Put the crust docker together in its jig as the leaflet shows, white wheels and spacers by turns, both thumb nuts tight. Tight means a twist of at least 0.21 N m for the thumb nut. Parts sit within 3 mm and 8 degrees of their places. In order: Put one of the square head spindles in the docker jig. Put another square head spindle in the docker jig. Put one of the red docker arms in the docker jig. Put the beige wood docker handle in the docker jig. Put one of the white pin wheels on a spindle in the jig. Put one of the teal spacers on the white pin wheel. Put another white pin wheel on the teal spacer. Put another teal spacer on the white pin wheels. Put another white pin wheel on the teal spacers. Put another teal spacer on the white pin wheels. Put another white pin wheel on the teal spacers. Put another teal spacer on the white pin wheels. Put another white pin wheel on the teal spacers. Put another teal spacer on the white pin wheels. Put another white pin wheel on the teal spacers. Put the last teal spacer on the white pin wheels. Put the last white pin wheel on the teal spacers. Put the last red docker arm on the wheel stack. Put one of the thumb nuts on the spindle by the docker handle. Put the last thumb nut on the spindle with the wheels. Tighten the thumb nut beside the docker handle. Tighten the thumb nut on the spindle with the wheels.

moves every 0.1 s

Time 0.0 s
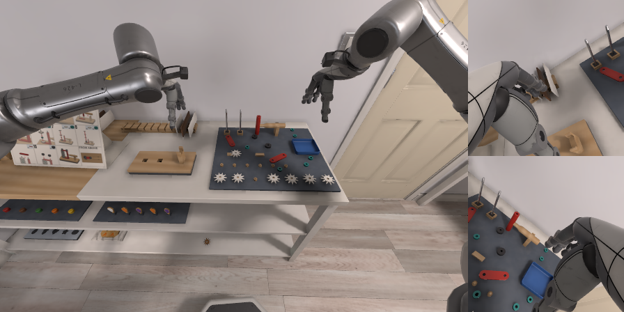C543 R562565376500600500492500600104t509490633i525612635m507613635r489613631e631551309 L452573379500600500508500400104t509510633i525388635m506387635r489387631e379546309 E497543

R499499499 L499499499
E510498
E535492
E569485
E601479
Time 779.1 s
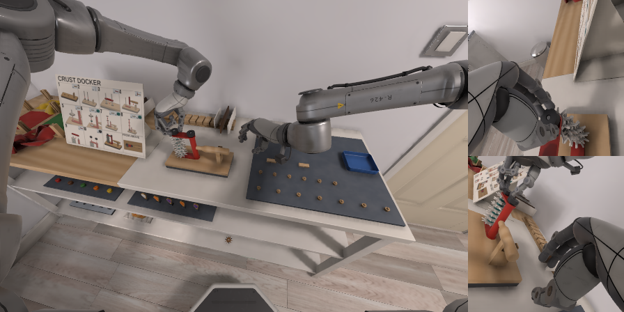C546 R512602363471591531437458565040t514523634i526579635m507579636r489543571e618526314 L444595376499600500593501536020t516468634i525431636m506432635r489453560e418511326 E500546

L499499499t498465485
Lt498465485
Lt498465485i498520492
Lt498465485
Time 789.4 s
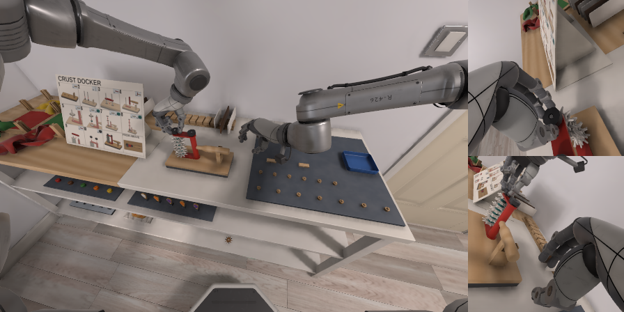C546 R512602363471591531437458565040t514523634i526579635m507579636r489543571e618526314 L445595376500600500600500495020t515469634i526430636m507435634r489453560e414507322 E500546

Li499499500
Li499499500m500499500
Lt500500499m500499500
Lt500502500i499497500m500497500
Lt499506500i500494500m500491500r500501503
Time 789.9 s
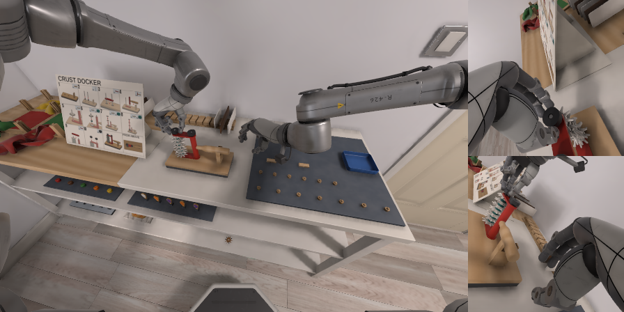C546 R512602363471591531437458565040t514523634i526579635m507579636r489543571e618526314 L445595376500600500600500495026t515471634i524426636m506432635r489453560e414507322 E500546

L499499499t499509500i500490499m500485500r500501506
Lt499506500i501494499
Li501498500m500495501r500501506
Lr500501505
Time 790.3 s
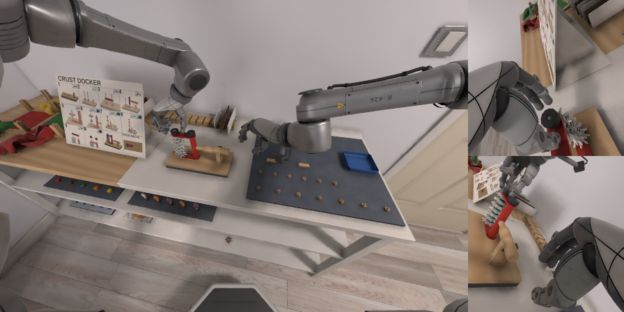C546 R512602363471591531437458565040t514523634i526579635m507579636r489543571e618526314 L444595376500600500600500495043t514478634i525419635m506419635r489455568e414507322 E500546

L500499499500499500500r500502504
L500498499500494500500i500501500
L500498499500487500500r500501501
L499497499500479500500
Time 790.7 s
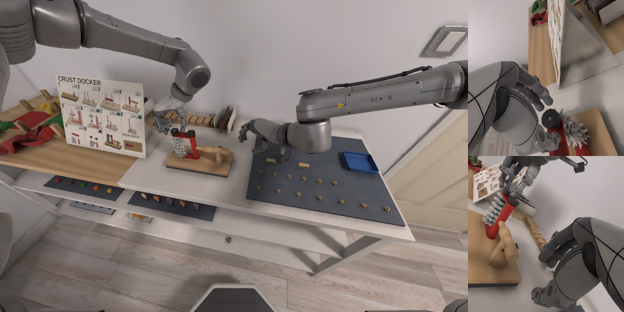C546 R512602363471591531437458565040t514523634i526579635m507579636r489543571e618526314 L444595376500600500600500508042t514478634i525420636m506420636r489457571e415508323 E500546

L499497499500473500500
L499498499500465500500e513515510
L500498499500458500500
L500498499500455500500
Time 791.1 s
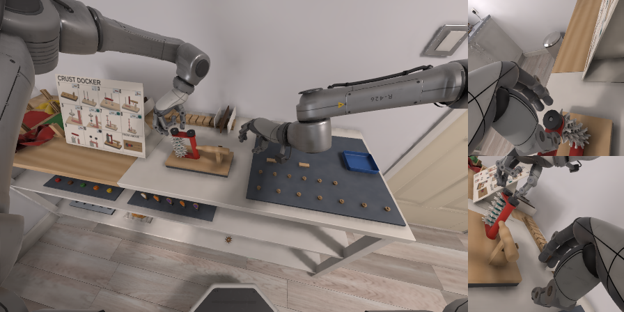C546 R512602363471591531437458565040t514523634i526579635m507579636r489543571e618526314 L444593376500600500582500558042t514478634i525420636m506420636r489457571e418512326 E500546

L499499499500455500500
L498500499500455500500
L499500499500455500500
L499501498500455499500
